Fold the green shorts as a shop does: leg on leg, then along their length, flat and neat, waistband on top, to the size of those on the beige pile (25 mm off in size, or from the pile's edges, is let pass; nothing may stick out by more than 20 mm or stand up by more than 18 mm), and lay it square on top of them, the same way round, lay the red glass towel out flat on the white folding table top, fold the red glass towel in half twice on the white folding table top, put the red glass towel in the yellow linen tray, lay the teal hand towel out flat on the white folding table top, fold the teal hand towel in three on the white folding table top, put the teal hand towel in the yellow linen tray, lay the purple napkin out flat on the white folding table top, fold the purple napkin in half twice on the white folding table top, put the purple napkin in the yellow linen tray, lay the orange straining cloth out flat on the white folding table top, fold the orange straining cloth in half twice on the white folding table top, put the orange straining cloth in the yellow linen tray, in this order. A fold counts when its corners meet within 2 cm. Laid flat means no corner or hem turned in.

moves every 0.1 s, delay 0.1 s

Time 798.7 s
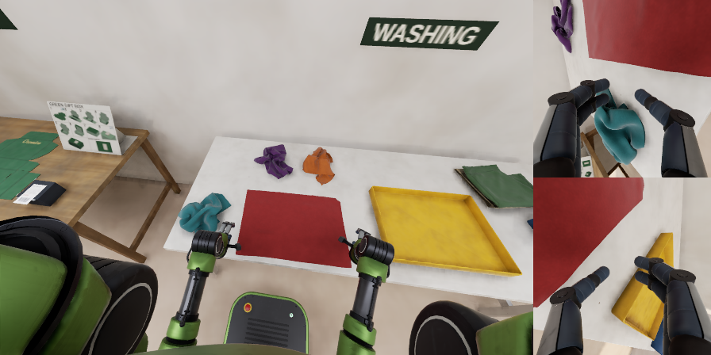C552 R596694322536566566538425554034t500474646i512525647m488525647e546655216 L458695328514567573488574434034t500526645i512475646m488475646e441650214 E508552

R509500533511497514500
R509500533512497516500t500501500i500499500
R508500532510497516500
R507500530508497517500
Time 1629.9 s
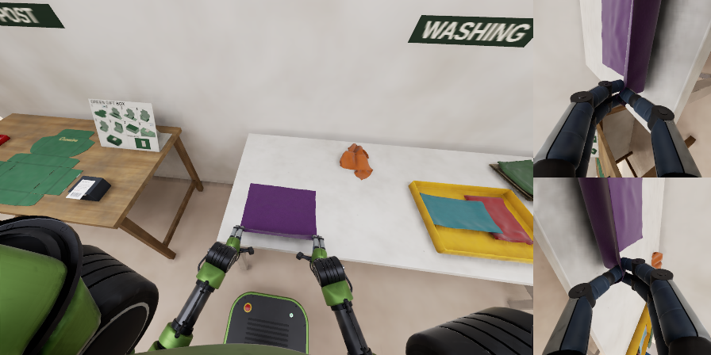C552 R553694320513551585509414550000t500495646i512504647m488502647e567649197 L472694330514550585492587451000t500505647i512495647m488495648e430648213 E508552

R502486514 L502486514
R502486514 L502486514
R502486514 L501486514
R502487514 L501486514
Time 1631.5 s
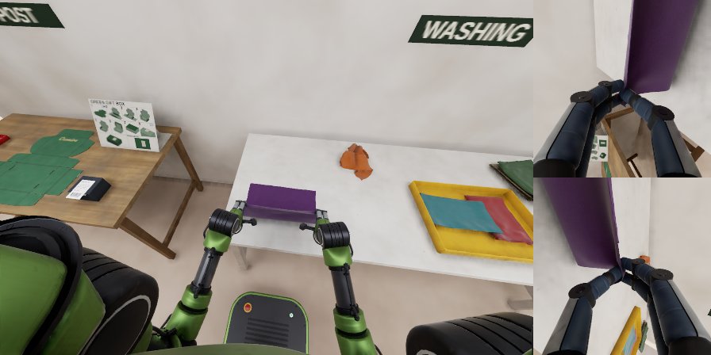C552 R556676340513551585509414550000t500495646i512504647m488502647e560657220 L475676351514550585492586450000t500505646i512495647m488495648e442656233 E508552

R502492517 L502492517
R503495517 L502494518
R503497518 L502496518499500501500
R503499518499500500500 L502498518498500501500
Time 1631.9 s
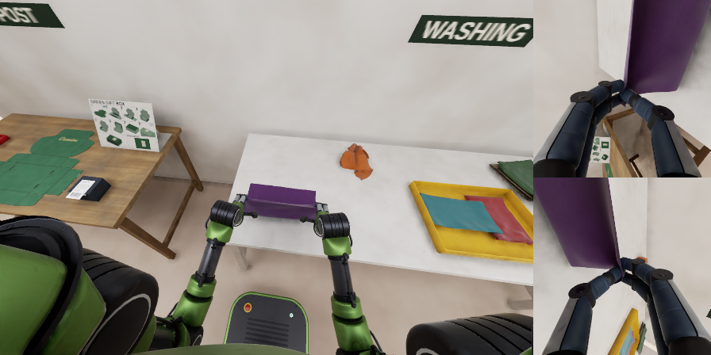C552 R556673347513551585509414550000t500495646i512504647m488502647e559658227 L475673357514550585492586450000t500505646i512495647m488495648e444657240 E508552

R503500518498500500500 L502500518
R503501518 L502502519498499500500
R502502518498500500500 L502503519498499500500
R502503518 L502503518498500500500
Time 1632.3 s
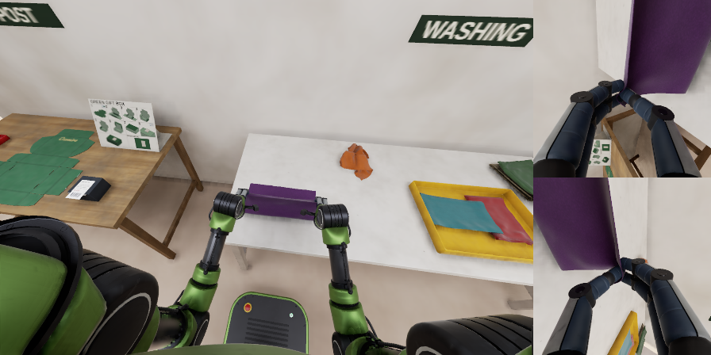C552 R557673353513552584509415551000t500495646i512504647m488502647e558658234 L476673364513552584491585448000t500505646i512495647m488495648e447658247 E508552

R502504518498500500500 L502504518498500501500
R503505517498500501500 L502504518498500501500
R503505517497500501500 L502505517497500501500
R503506517497500501500 L502507517497500500500
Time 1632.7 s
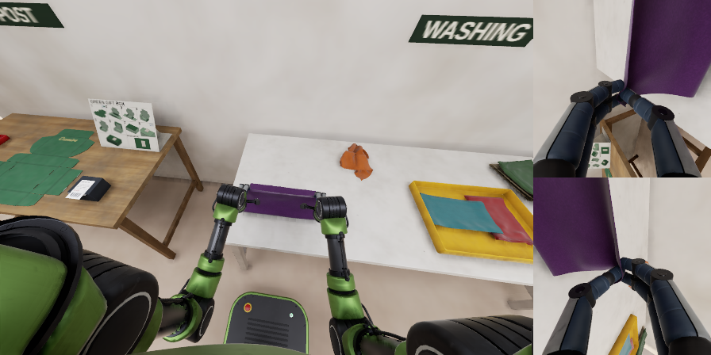C552 R558675360513554583509416554000t500495646i512504647m488502647e557658241 L477675370513555583491584446000t500505646i512495647m488495648e449658255 E508552

R502508516496500500500 L501509516497500500500
R502510515496500500500 L501510515497500500500
R502512514496500500500 L501511514497500501500
R502513513497500501500 L501512513496500501500
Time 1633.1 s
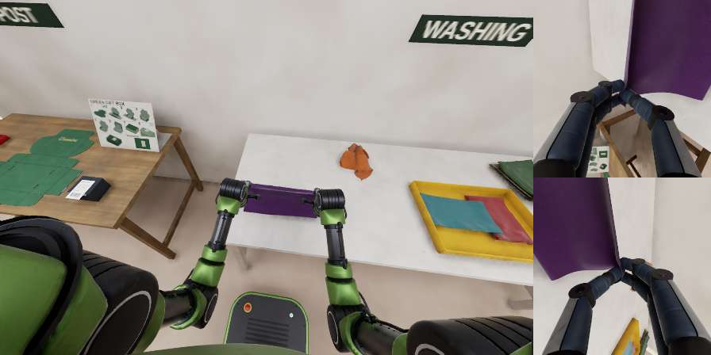C552 R559678366513558580509419557000t500495646i512504647m488502647e557657248 L477678376512558581491582443000t500505646i512495647m488495648e451658261 E508552

R502513512497500501500 L502513512496500501500
R502513512497500501500 L502513512
R502513512497500501500 L502513512497500500500
R502514512497500501500 L501514511497500500500
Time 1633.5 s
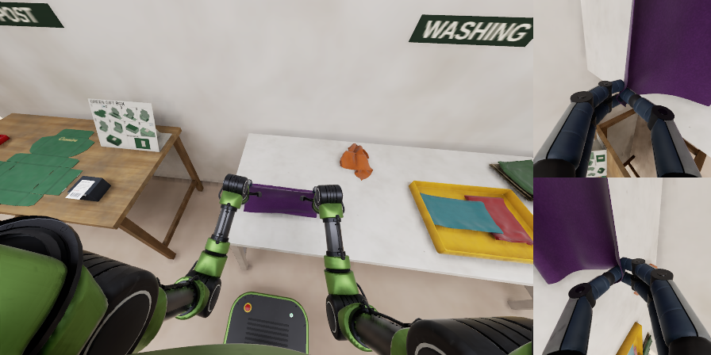C552 R559683370512561578510421561000t500495646i512504647m488502647e557657254 L478683381512561578490579440000t500505646i512495647m488495648e452657267 E508552

R502514512497500500500 L501514512496500501500
R501514512496500500500 L501514511496500501500
R501514511496500500500 L501514512496500501500
R502514511496500501500 L501514511496500501500
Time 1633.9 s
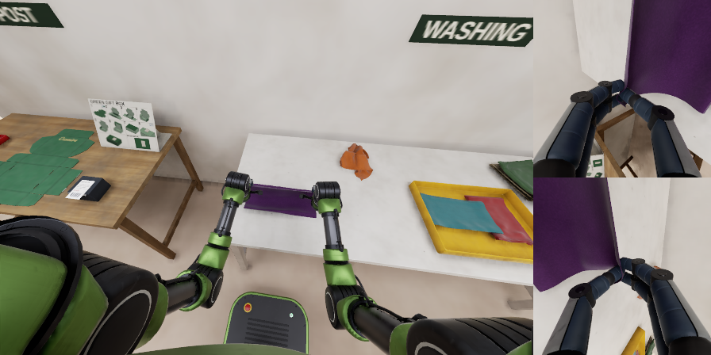C552 R560688375512564576510424564000t500495646i512504647m488502647e557655259 L479688385512565575490576436000t500505646i512495647m488495648e453656272 E508552

R502514511496500501500 L501514511496500501500
R502514511496500501500 L501514511496500501500
R502514510495500501500 L501514511496500500500
R502514510496500501500 L501514510496500500500
